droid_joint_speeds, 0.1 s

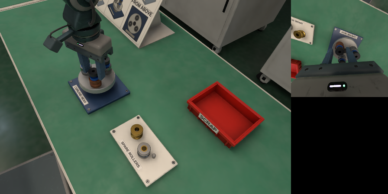R joints 21 20 25 117 -12 46 -20, 488 0 115, 0 0 -100, -52 86 0, 42. Torso joints 480. Base. Camera 398 -412 528, 33 51 -79, 87 -48 5

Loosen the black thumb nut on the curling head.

[0.00, 0.00, 0.00, 0.00, 0.00, 0.00, 0.00, 0.66, 0.000, 0.000, 0.000, 0.00]
